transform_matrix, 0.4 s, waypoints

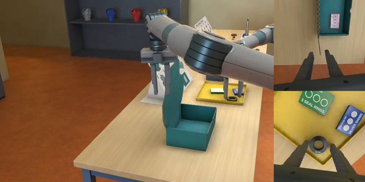R 389 -363 812, 0 0 -100, -85 -52 0, 68. L 611 201 1046, -5 0 -100, -99 -13 5, 35. Base. Camera 282 1271 1511, 35 -86 -38, -93 -35 -5
right matrix: 0.525 -0.851 -0.001 0.389 -0.851 -0.525 0.002 -0.363 -0.002 0.000 -1.000 0.812; gripper: 0.068
left matrix: 0.135 -0.989 -0.053 0.611 -0.991 -0.135 0.003 0.201 -0.010 0.052 -0.999 1.046; gripper: 0.035
base: 0.000 0.000 0.000

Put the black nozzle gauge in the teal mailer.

right matrix: 0.524 -0.852 0.001 0.388 -0.852 -0.524 0.000 -0.364 0.001 -0.001 -1.000 0.796
left matrix: 0.135 -0.989 -0.053 0.611 -0.991 -0.135 0.004 0.201 -0.011 0.052 -0.999 1.046
